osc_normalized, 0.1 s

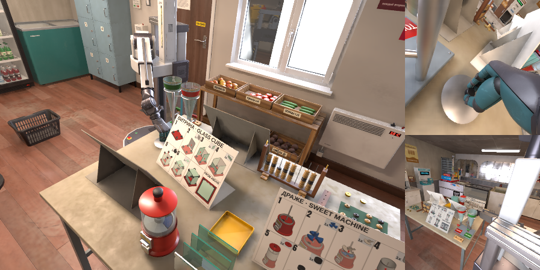R 288 712 27, 0 0 -100, -23 97 0, 15, tips 15 28 122, 21 58 122, 4 59 123, -13 53 120, -28 55 107. Base. Camera 878 1736 845, -55 -63 -55, -78 62 7

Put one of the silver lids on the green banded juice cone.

[0.008, 0.003, 0.063, -0.001, -0.002, 0.014, 0.99, 0.005, 0.008, -0.002, 0.000, 0.000, 0.000, 0.002, 0.008, 0.000, 0.000, 0.000, 0.000, 0.000, 0.000, 0.000, 0.000, 0.000, 0.000]
